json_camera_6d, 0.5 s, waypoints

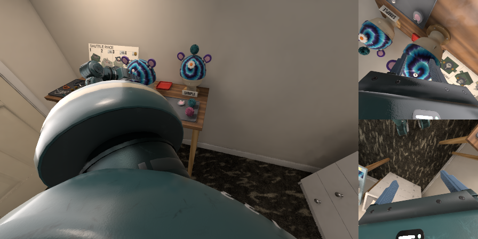R 338 -26 123, 0 71 70, -49 -61 62, 110. L -243 -205 636, 38 -12 92, -90 18 40, 56. Base. Head 61 44. Camera 1336, 0 -71 -70
{"right": {"position": [0.338, -0.026, 0.123], "rotation": [-0.874, 0.340, -0.347, -0.486, -0.612, 0.624], "gripper": 0.110}, "left": {"position": [-0.243, -0.205, 0.636], "rotation": [0.215, 0.976, 0.040, -0.899, 0.182, 0.399], "gripper": 0.056}, "base": [0.000, 0.000, 0.000], "head": [1.063, 0.775]}

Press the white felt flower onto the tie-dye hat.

{"right": {"position": [0.338, -0.027, 0.123], "rotation": [-0.874, 0.341, -0.347, -0.486, -0.612, 0.624], "gripper": 0.110}, "left": {"position": [-0.168, -0.111, 0.677], "rotation": [-0.238, 0.927, -0.291, -0.959, -0.176, 0.224], "gripper": 0.056}, "base": [0.000, 0.000, 0.000], "head": [1.061, 0.775]}
